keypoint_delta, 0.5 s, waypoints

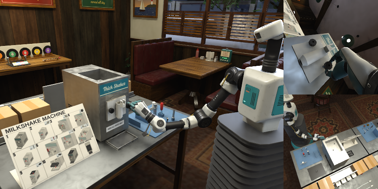R -63 540 1182, -71 2 71, -37 -86 -34, 15, tips 16 25 124, 15 66 125, 7 45 63, -10 43 56, -22 42 51. Base. Camera 759, 1 36 93, 100 -3 0

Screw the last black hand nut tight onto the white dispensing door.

R503503500489485491501511500t501514497i502487496m500500500r500499500l501500500 B500500500
